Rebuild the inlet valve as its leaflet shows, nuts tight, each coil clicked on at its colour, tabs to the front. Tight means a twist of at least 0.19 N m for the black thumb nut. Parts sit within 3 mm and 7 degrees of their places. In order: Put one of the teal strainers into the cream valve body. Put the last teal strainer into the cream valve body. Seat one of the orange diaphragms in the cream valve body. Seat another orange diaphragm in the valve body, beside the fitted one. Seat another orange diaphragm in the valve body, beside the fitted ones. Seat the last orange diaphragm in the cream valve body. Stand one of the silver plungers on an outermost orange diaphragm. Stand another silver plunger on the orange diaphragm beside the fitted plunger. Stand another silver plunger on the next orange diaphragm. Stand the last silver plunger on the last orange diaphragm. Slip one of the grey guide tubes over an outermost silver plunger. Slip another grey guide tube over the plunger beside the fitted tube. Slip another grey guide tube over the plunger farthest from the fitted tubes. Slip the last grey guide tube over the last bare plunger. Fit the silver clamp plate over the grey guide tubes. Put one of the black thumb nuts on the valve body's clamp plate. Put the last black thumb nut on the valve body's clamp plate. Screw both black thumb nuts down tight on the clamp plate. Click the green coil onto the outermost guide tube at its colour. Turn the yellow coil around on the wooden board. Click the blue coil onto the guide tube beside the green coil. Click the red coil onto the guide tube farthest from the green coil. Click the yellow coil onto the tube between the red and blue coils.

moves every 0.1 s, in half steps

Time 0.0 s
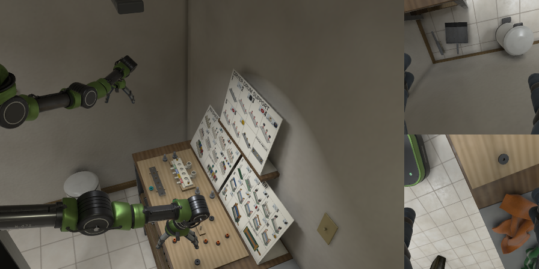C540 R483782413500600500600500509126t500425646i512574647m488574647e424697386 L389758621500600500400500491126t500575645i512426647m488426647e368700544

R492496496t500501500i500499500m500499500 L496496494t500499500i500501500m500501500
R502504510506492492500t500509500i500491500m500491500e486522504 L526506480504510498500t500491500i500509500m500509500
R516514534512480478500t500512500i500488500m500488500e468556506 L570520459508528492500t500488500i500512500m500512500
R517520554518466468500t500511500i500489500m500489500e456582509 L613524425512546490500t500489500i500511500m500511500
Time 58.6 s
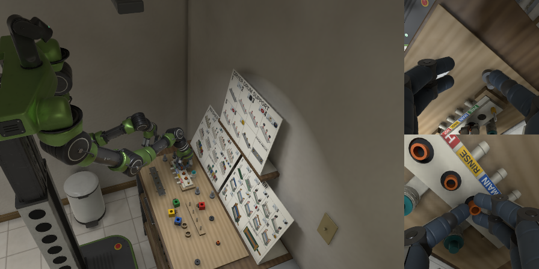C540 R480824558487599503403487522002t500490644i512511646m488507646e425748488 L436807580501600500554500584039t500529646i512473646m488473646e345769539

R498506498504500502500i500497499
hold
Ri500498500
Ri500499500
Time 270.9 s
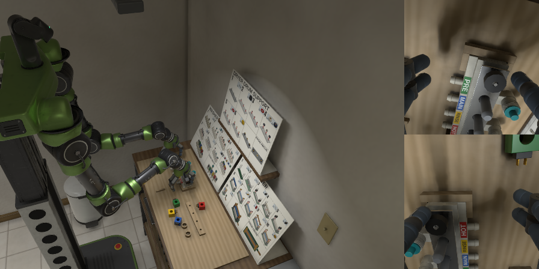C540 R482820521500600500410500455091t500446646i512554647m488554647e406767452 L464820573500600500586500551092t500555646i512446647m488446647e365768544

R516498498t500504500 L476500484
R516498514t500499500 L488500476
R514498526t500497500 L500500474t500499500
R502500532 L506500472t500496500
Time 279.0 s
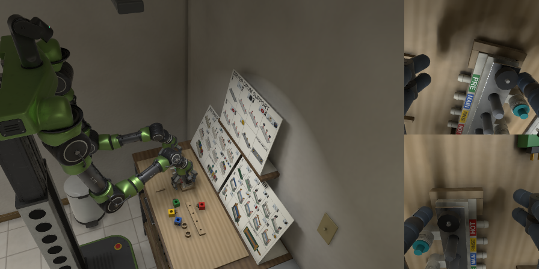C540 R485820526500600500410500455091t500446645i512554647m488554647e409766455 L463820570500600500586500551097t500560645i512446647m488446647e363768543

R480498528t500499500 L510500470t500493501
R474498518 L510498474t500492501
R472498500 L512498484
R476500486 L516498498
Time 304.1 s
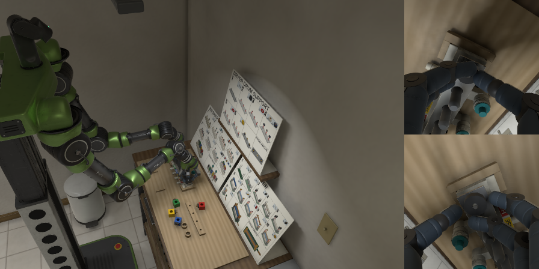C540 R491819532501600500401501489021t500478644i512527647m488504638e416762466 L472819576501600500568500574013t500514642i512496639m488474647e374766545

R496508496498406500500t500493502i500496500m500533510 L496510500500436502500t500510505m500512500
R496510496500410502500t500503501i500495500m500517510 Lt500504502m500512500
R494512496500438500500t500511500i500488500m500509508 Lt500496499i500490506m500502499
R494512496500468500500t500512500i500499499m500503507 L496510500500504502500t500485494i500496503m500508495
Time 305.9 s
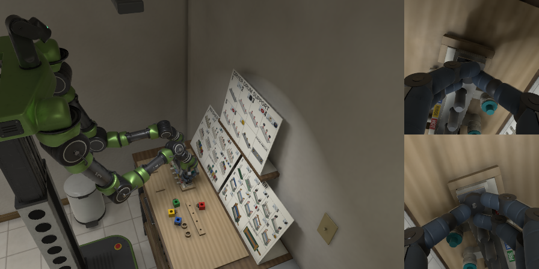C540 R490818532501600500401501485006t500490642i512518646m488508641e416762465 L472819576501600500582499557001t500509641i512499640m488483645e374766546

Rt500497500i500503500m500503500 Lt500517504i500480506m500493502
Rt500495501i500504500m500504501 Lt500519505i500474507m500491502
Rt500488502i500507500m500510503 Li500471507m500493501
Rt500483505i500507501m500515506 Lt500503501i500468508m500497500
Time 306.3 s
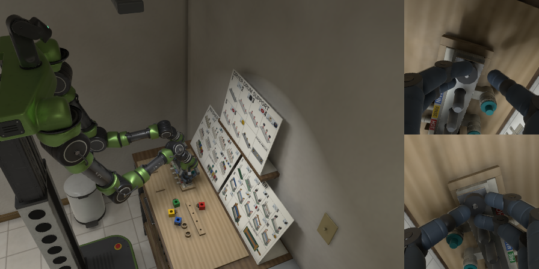C540 R490819532501600500401501485013t500487641i512524646m488509640e416762465 L473819576501600500583499556028t500528646i512491640m488475647e374766546

Rt500479506i500504501m500520508 Lt500499500i500467508m500501500
Rt500488503i500499500m500521508 Li500467508m500501500
R494512498t500497501i500499500m500526509 Lt500500499i500465507m500499500
R494508498t500501500m500529509 L490510498t500501500i500464507m500499500
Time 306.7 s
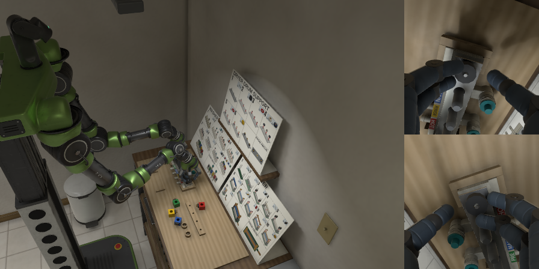C540 R491819532501600500401501485030t500472646i512526646m488511640e416762465 L473818576501600501583499556031t500526645i512482642m488475647e374766546

R494504498m500532509 L490506496t500501500i500463507
R492500498m500535509 L492500498i500480504
R490498496498496502500m500536507 L498486498500498498500i500513499
R496492498500484500500m500505501 L498488498500484500500i500522498
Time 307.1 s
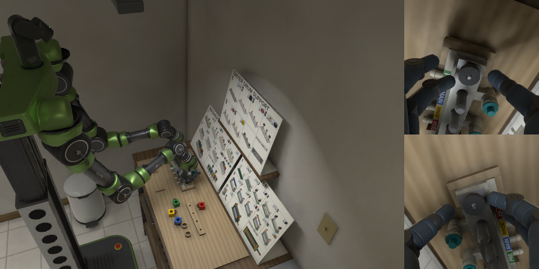C540 R490818532500600500401500484046t500472646i512526646m488545649e415763464 L472818576500600500582500557043t500527645i512460649m488474647e373766546

R498490498500470500500m500486498 L498492498500470500500i500518498
R500494498500460498500m500482497 L500494498500460500500
R500496498502456498500m500488498 L500496498500456500500i500504499
R500498498502456500500m500494499 L500496498500456500500
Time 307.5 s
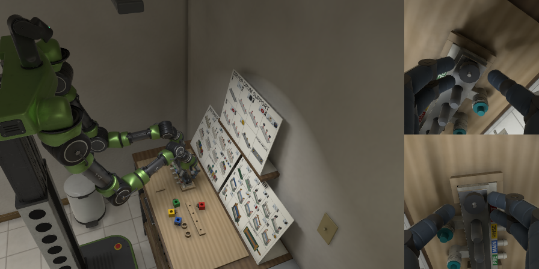C540 R490818532500600500408500461038t500472646i512526646m488528647e415763462 L472818576500600500566500575036t500527645i512473647m488474647e375766545

R498498498500458500500 L500496498500458500500
R500498498500470500500 L500498500502470500500
hold
L498500498
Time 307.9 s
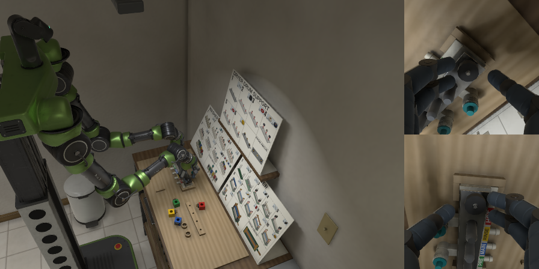C540 R490817532500600500416500446037t500472646i512526646m488526647e414764461 L472817576500600500553500585036t500527645i512474646m488474647e377765545

hold
hold
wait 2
R494502498 L498502498498500500500
R492506498 L498506498
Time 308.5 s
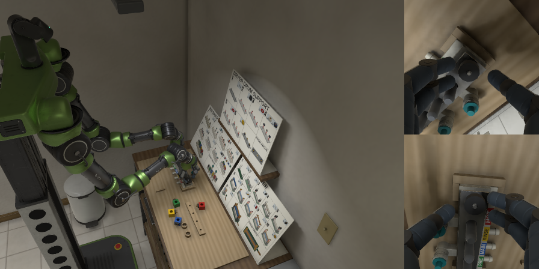C540 R490818531500600500416500446037t500472646i512526646m488526647e414764461 L472818576500600500553500585036t500527645i512474646m488474647e377765545

R492512498 L496508498
R496514500 L496510498
R498514500 L496512498
R498510500 L498512500
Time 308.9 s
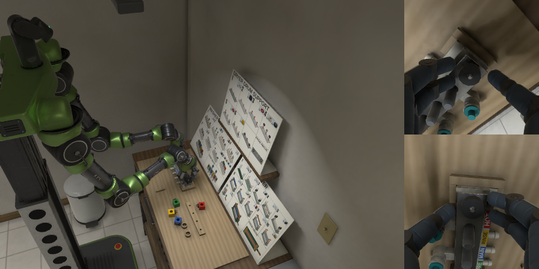C540 R490820532500600500416500446037t500472646i512526646m488526647e414764460 L472820576500600499553500585036t500527645i512474646m488474647e377765545

hold
R498502498
L498500498
hold
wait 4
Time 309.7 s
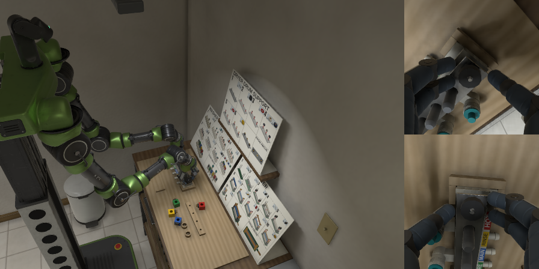C540 R490821531500600500416500446037t500472646i512526646m488526647e414764460 L471820576500600499553501585036t500527645i512474646m488474646e377765545

Rt500503500i500499501m500498500 L500500500t500499500i500501500m500501500
Rt500511500i500490501m500489500 Lt500490500i500510500m500510500
Rt500513500i500488500m500488500 L498500500500502500500t500488500i500512500m500512500
R498498500500506500500t500506500i500494500m500494500 L498500500500506500500t500488500i500512500m500512500
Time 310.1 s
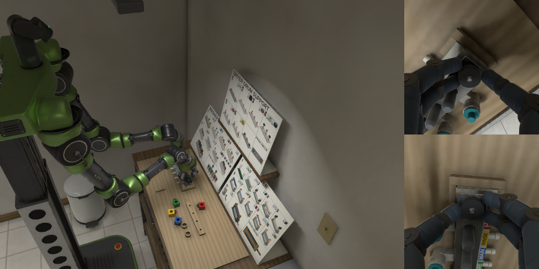C540 R490820531500600500416500446020t500482646i512520648m488518647e414764460 L472820576500600499554501584020t500519646i512482647m488482647e377765545

R500500500500524500500t500512495i500489496m500491497 L498500500500524500500t500496499i500503499m500503499
R498502500500544500500t500521490i500481492m500483493 L498502498500544500500t500486494i500510496m500510496
R498502500500560500500t500527486i500475490m500478491 L498502498500560500500t500478489i500517493m500518493
R498502498500562500500i500480492 L498500500500562500500t500476488i500518493m500519493
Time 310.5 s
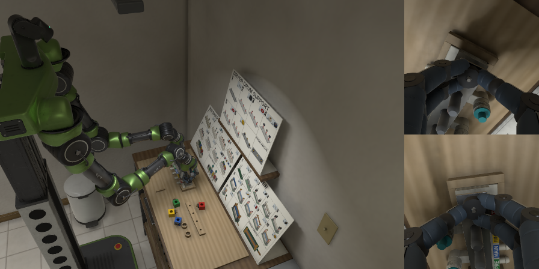C540 R490821532500600500404500470005t500488643i512514645m488506643e414763462 L472820576500600499574501567007t500512643i512491644m488485646e375766545

R496500498500546500500t500521489m500489495 L496498498500544498500m500518493
Rt500520490 Lt500481491i500511495
Rt500519491i500481493m500499500 L494500494500508500500t500484492i500506497m500520492
Rt500517492i500481493m500502502 Lt500489496i500500501m500520492
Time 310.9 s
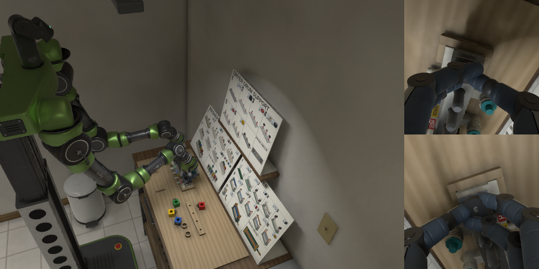C540 R491820532500600499401500484000t500489643i512516646m488497639e415762464 L473819576502600500583499556000t500504640i512504639m488483647e373766546

R492502498502502500500t500516493i500482493 L490510498t500494499i500495503m500517494
Rt500515493m500504502 Lt500496500i500493504m500512496
Rt500514494i500483494m500505502 Lt500498500i500492504m500504499
Rt500512495i500486495m500506503 Lt500500501i500491504m500501500
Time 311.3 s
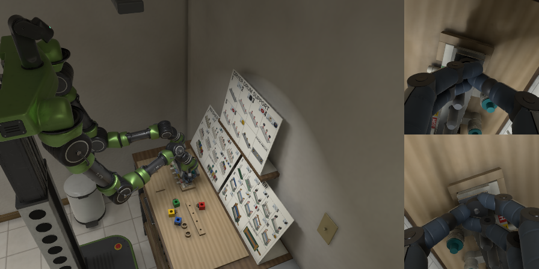C540 R491820531501600500401501485000t500490643i512514646m488495638e415762464 L473819575501600500583499555000t500504642i512502641m488494644e373766545

R490500500t500509497i500490497m500507504 Lt500501501i500490505m500499501
R490496502t500501500i500497499m500510504 L488506502t500506502i500488505m500495502
R490490502t500497501i500502500m500511504 L488500504t500514503i500481505m500486503
R490486502t500495500i500505500m500514505 L488494504t500520503i500481505m500481503
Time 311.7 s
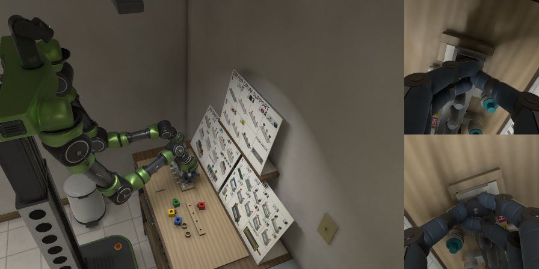C540 R491820531500600500401500485003t500487644i512516647m488496638e415763464 L473818575501600500583499555000t500511643i512496641m488493644e373766545

R490482502500498500500t500495500i500505500m500515505 L488490504500496502500t500521503i500478505m500480503
R490484502500484500500t500488501i500510500m500522507 L488492502500484502500i500475505m500479502
R490488502500468502500t500490501i500509499m500528508 L488498500500468502500t500504501i500477504m500480503
R496494500500456500500t500493501i500505500m500525506 L496498500500458500500i500490501m500492501
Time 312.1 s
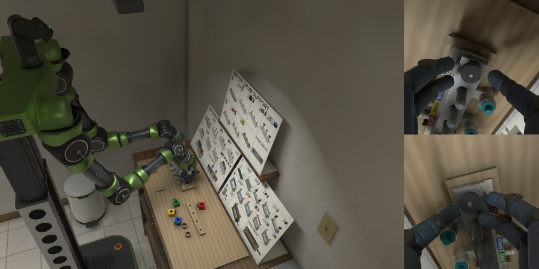C540 R489817532500600500404500474029t500476645i512526646m488519645e414763463 L471817576500600500576500565040t500527646i512470647m488471647e373766545

R502500498500454500500i500501500m500513503 L500500500500454500500t500499500i500501500m500501500
R504500498500452500500i500498500m500504501 L504500498500454500500i500505500m500504500
R502500498500456500500m500499500 L502500498500456500500i500505500m500504500
R500498498502470500500t500499500i500499500 L500498498500468500500
